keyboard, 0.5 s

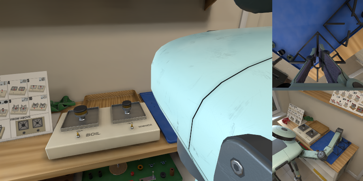R 371 301 763, -1 100 0, 54 0 84, 6. Base. Camera 443, -1 39 92, 100 4 0

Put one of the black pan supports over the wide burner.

> a51 r51 s16 x6
